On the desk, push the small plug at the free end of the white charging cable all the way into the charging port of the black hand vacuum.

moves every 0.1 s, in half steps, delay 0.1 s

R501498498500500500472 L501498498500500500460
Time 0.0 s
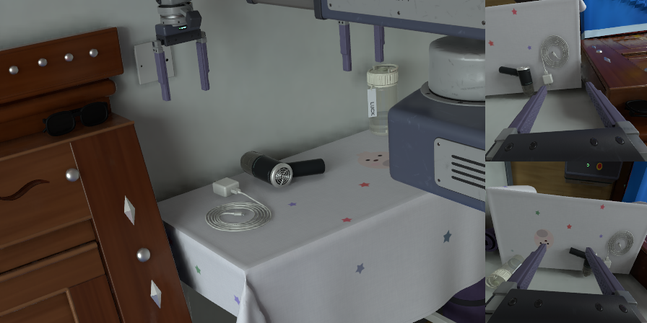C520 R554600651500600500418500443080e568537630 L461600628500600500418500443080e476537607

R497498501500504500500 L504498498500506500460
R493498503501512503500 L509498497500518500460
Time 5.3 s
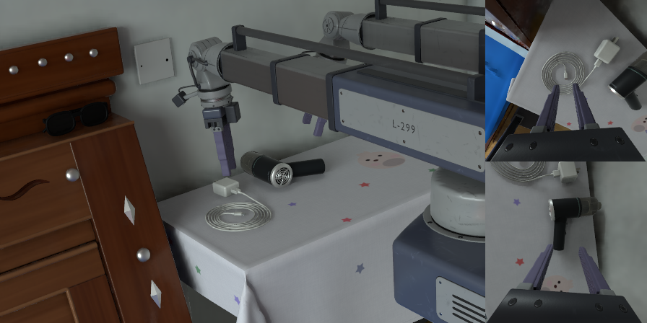C520 R525641671470595511468479593052e558582643 L479645624507600498527500596026e488582603

R501540498e507544497 L501542498e500544500
R501526498e506530499 L499528497e500530500
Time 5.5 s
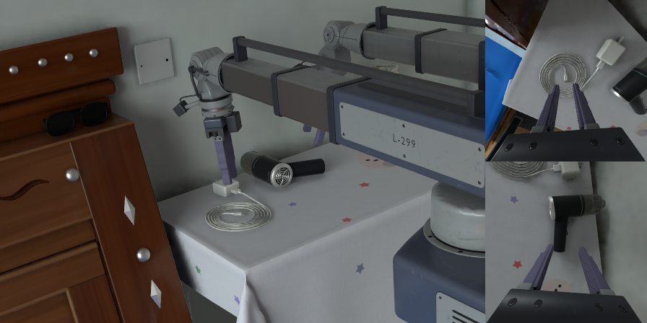C520 R525646670469594511468479592052e559587642 L479649624507600498527500596026e488587603

hold
hold
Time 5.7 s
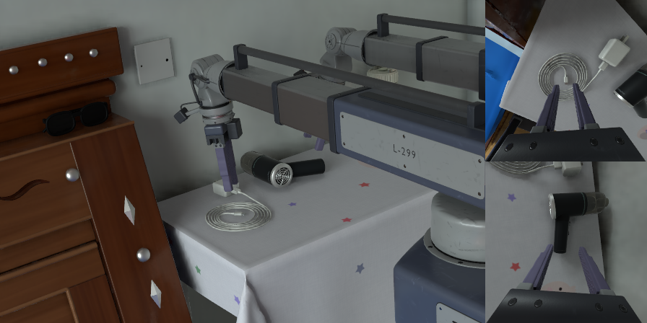C520 R525648670468594511468479592052e559588642 L479651624507600498527500596026e487588603

hold
R501502498 L500502500
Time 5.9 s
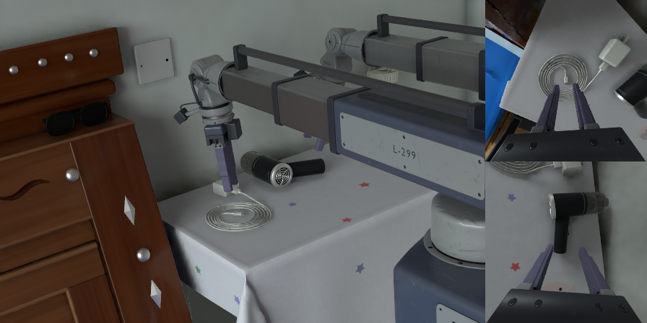C520 R525647670468594511468479592052e559588642 L479651624507600498527500596026e487588603

R501514498e500518500 L500516500e502518501
R500534500e500534500 L501534498e502534501
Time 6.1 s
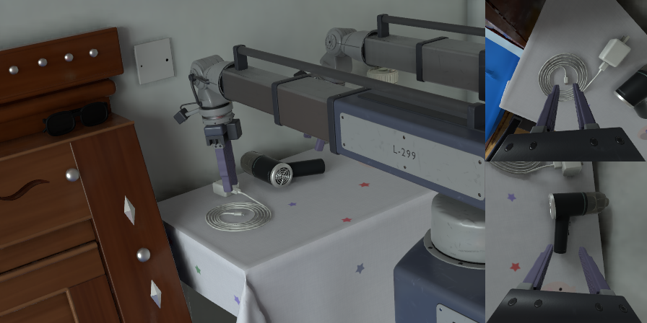C520 R525649670468594511468478592052e559589642 L479652624507600498527500596026e487589603

R500548500e496546502 L501548498e503546499
R500556500e496552502 L501558498e503552499
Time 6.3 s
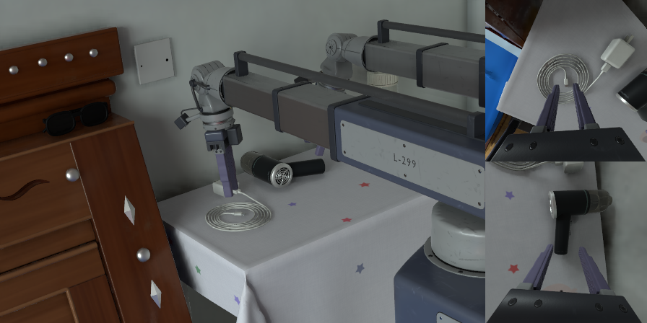C520 R525652670469594511468479592052e559591642 L479655624507600498527500596026e487591603

R501556498e496550502 L500556500e503550499
R501548498e500548500 L500550500e502548501
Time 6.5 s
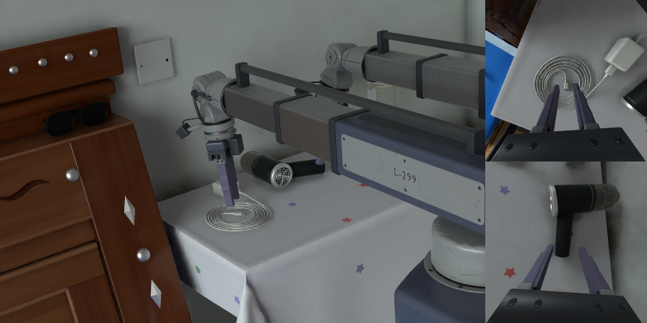C520 R525657671469594511468479592052e559597643 L479660624507600498527500596026e487597603

R501534498e504538498 L500536500e500538500
hold
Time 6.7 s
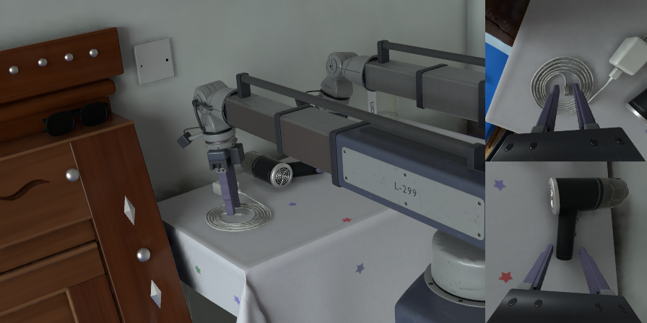C520 R525662670469594511468479592052e558602643 L479665624507600498527500596026e487602603

L501500498
hold
